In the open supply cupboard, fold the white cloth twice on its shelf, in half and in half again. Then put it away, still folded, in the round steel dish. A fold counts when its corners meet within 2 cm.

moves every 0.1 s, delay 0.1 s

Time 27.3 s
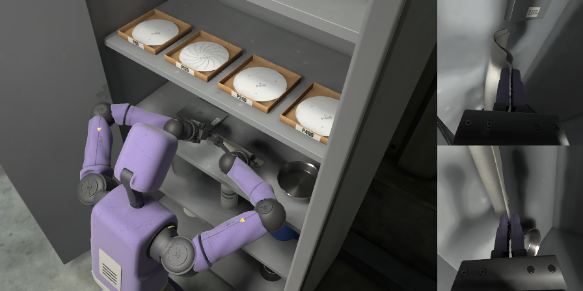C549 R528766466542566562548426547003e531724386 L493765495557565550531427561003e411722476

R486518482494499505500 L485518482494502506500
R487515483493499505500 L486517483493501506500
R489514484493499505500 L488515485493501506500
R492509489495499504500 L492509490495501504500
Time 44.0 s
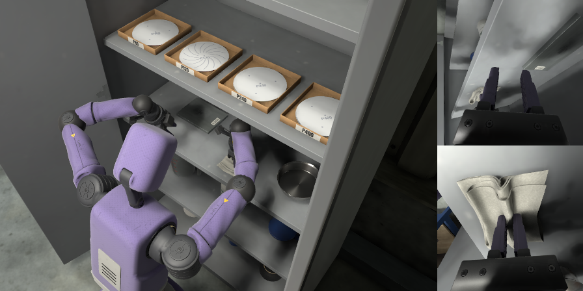C549 R517779471500600500566500575008e515735414 L461763498540588525523464590030e388727471

hold
R500501498501501499500
R500493498504501496500
R500483497507502494500
R499478497508503493500e507485489
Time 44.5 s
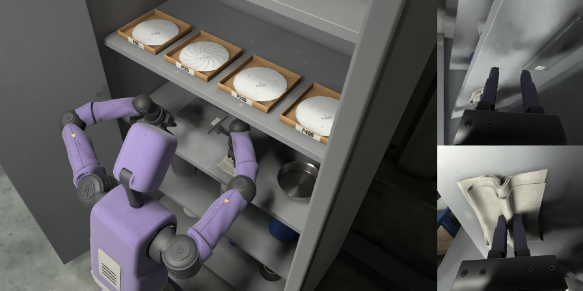C549 R518778471502600502566497575008e516734413 L461763498540588525523464590030e388727471

R499479497508502493500e504486493
R500486498505501496500e501493496
R500495498
hold
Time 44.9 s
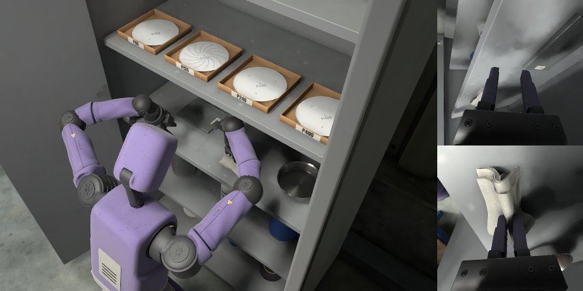C549 R517770470512598513568483572008e519729408 L461763498540588525523464590030e388727471

hold
hold
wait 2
R501500497
hold
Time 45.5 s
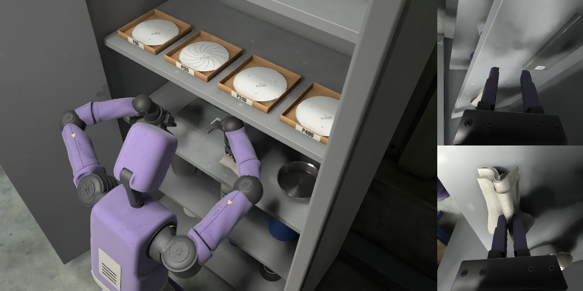C549 R517770470512599513568483572008e519728408 L461763498540588525523464590030e388727471

hold
hold
R501493500506502494500
R503486501511503489500
R504483500512503488500
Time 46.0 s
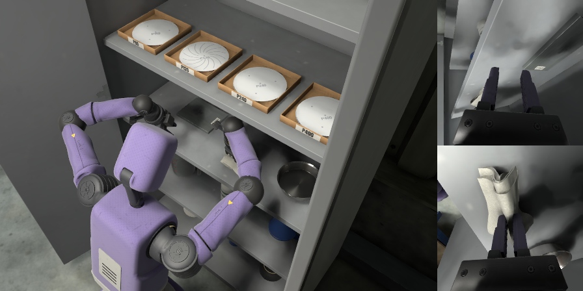C549 R518769471516598516568478570008e520728407 L461763498540588525523464590030e388727471

R505483499512504489500
R507484499512504488500
R508485499511505488500
R509484498511505488500
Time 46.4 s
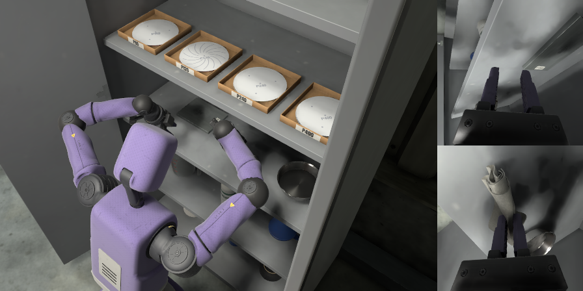C549 R520762471534588532565453560008e522723402 L461763498540588525523464590030e388727471

R513484496510506488500
R521487491508510490500
R528490487506512492500
R534493481504513494500
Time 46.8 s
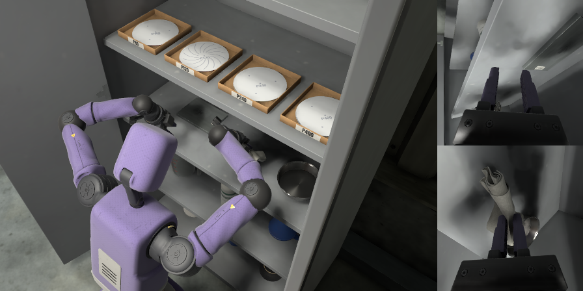C549 R527756470553576539561434545007e523720399 L461763498540588525523464590030e388727471

R538495476502513496500
R541496473501511497500
R542498474501509498500e510502480
R543500476500507500500
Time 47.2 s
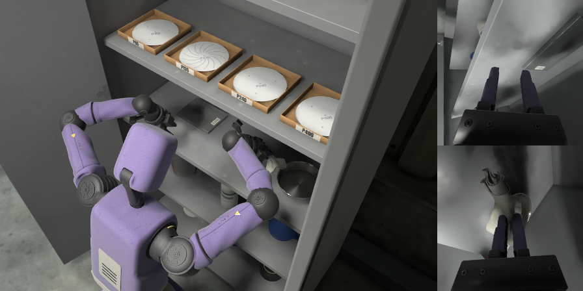C549 R544753460564570531563429530007e528721391 L461763498540588525523464590030e388727471

R542502478499505502500
R539505481498503504500
R533506485498502505500
R519504491499501503490
